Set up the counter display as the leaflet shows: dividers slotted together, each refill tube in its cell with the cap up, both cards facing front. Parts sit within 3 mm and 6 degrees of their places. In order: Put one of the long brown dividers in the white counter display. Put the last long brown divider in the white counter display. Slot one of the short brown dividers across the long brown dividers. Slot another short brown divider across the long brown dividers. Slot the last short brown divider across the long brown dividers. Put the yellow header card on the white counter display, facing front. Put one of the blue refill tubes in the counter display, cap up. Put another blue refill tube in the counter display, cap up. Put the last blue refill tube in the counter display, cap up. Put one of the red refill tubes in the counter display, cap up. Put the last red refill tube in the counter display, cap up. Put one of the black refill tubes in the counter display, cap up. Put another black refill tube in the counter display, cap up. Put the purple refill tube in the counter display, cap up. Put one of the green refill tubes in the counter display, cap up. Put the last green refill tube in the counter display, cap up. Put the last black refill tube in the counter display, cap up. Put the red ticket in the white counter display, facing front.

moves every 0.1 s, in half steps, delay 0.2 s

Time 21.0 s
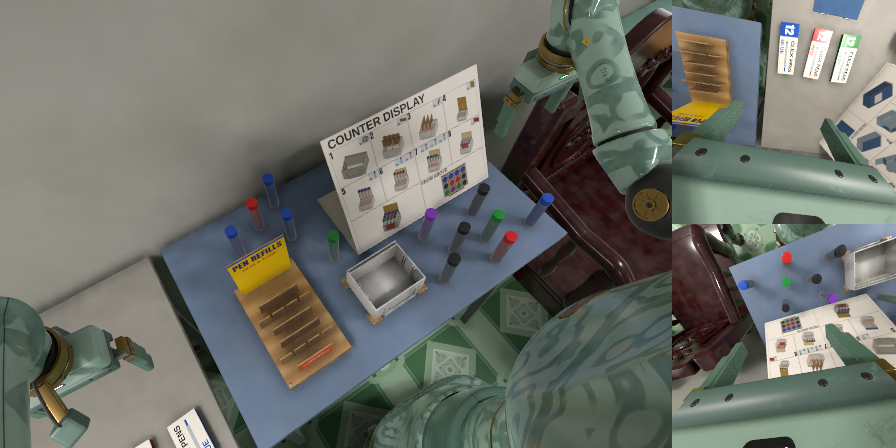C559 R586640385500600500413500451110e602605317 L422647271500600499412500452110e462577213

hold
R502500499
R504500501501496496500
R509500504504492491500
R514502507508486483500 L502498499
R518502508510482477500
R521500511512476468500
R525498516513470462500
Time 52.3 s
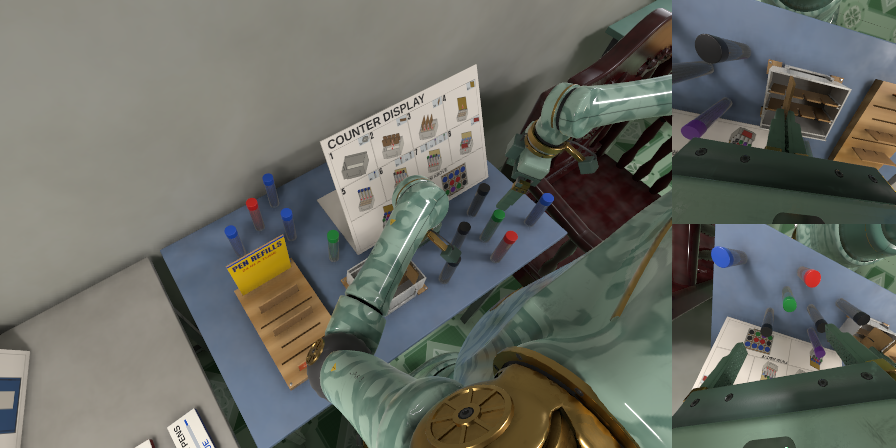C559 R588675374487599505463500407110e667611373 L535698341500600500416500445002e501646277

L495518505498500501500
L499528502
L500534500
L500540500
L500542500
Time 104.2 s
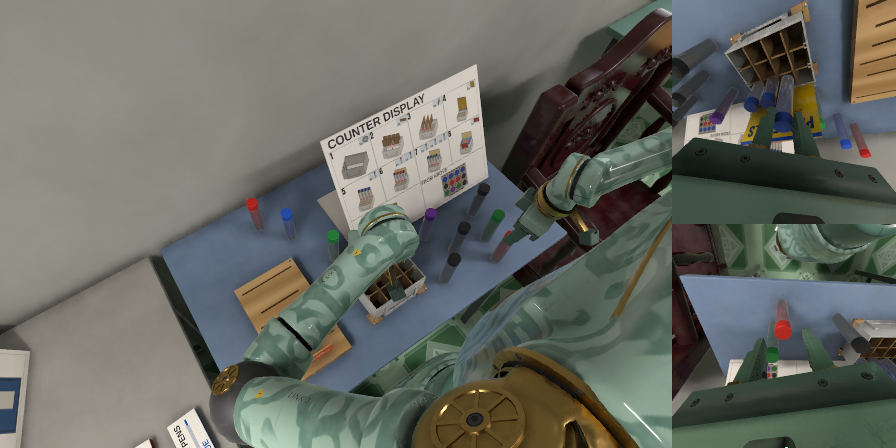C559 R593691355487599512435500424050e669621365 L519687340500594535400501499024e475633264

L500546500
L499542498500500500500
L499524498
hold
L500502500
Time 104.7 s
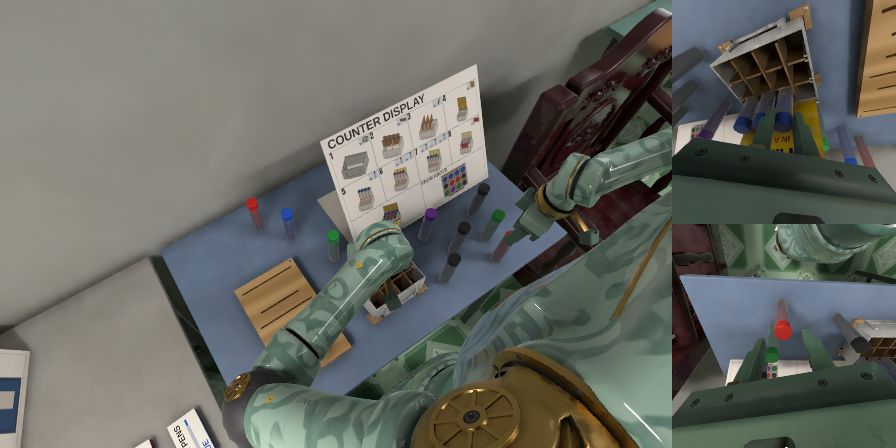C559 R593691355487599512435500424050e669621365 L519699340500594535400501499024e478636262

hold
hold
L500502500500500500514
L500502500500500500505
hold
hold
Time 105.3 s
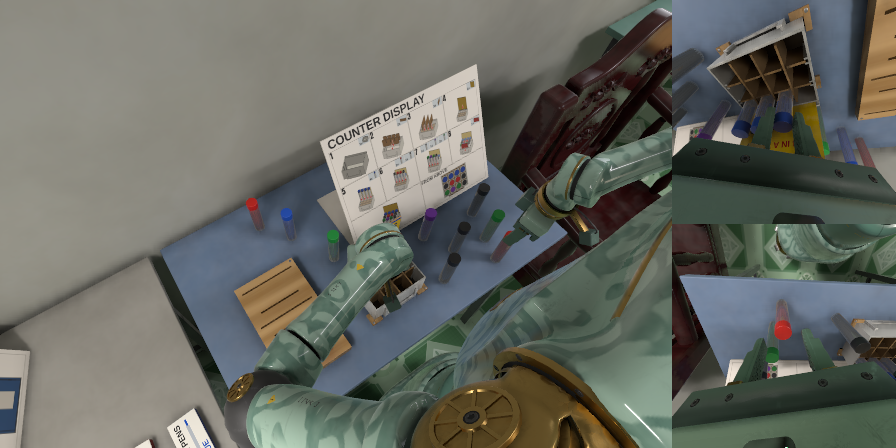C559 R593691355487599512435500424050e669621365 L519699340500594535400500499038e478636263

hold
hold
L500474492
L500446485
L499422482e473472499
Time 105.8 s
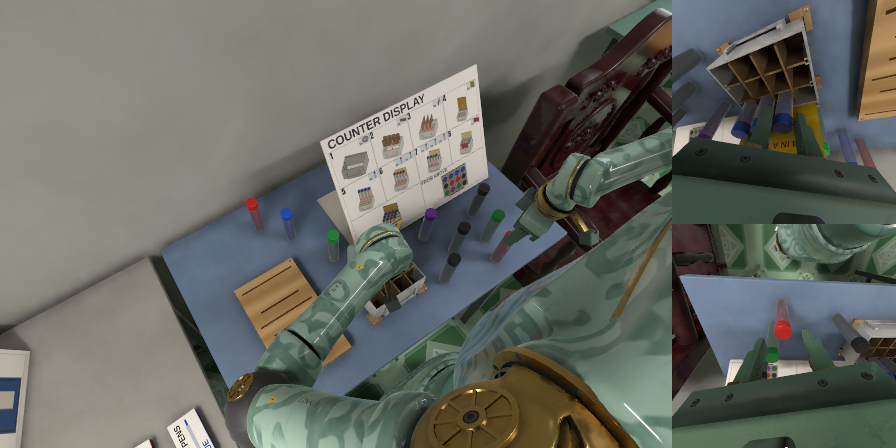C559 R593691355487599512435500424050e669621365 L519699340500594535400500499029e477636262

L495408483
L476408494496500501500
L455420512494500502521
L437454535492500500500
L423488553489500499500
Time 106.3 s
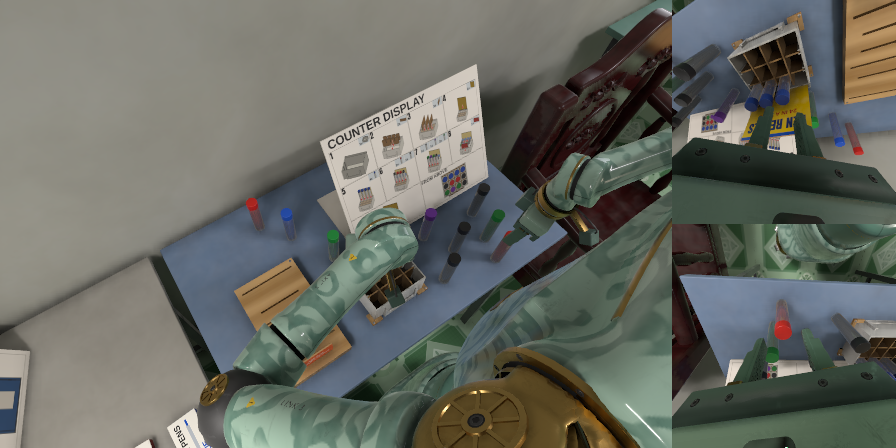C559 R593691355487599512435500424050e669621365 L516678337500594534400500499030e469627263

L419510560489500499500
L419518560492500500500
L420520560492500502500
L421520562492500500500
L423520561492500500500
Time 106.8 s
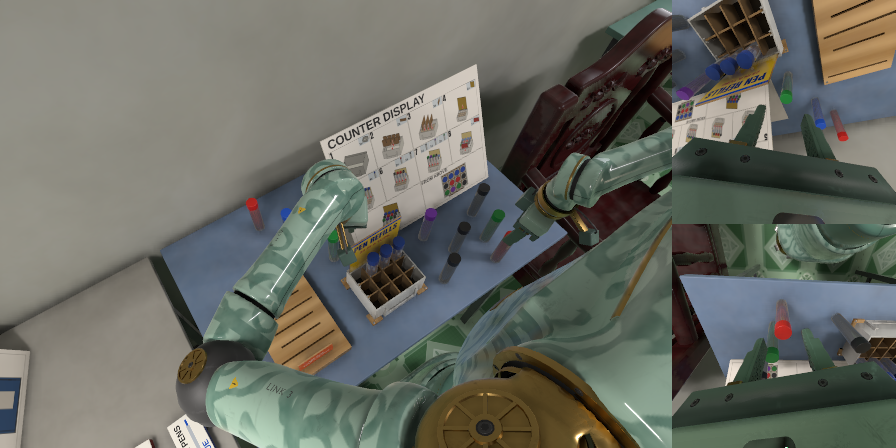C559 R593691355487599512435501424050e669621365 L495677351500597526400500499050e468621271

L423522561492498502500
L428528558494498502500
L436536550494500502500
L462542528
L486542510
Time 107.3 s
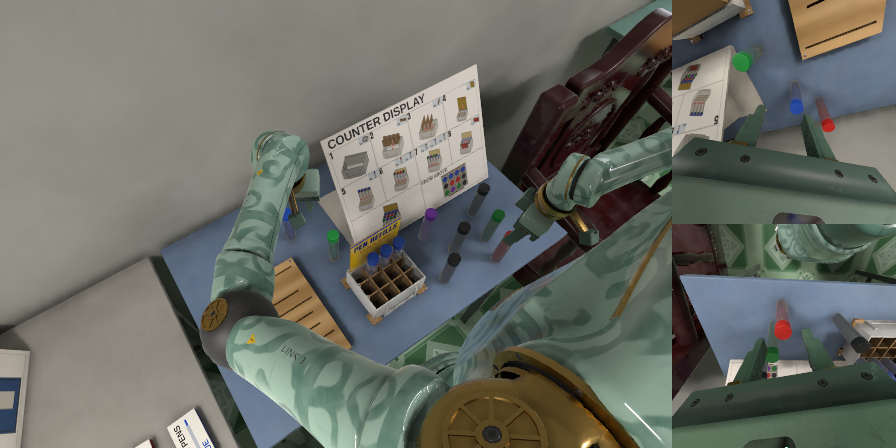C559 R593691355487599512435501424050e669621365 L474684367500598518400500498050e476618288

L498532501
L500516500
hold
R500500500
hold
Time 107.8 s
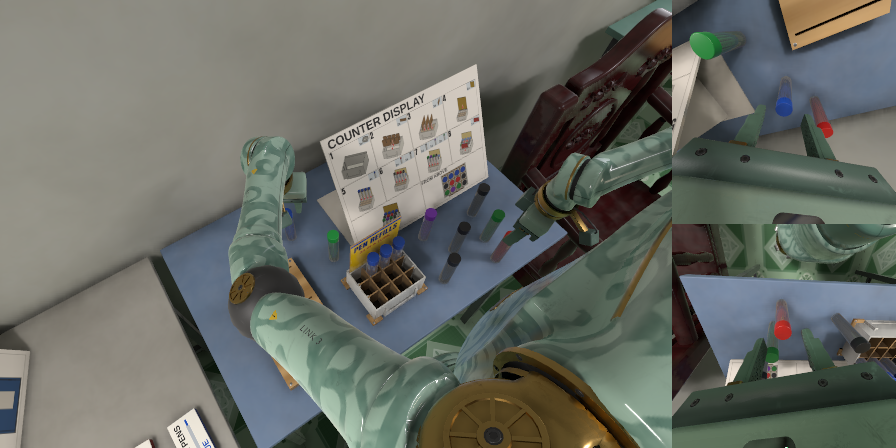C559 R593691355487599512435500424050e669621365 L471692369499599517400499499050e479620291

hold
hold
L501516496499500498500
L500530494
L499536496
L499532498500498500460
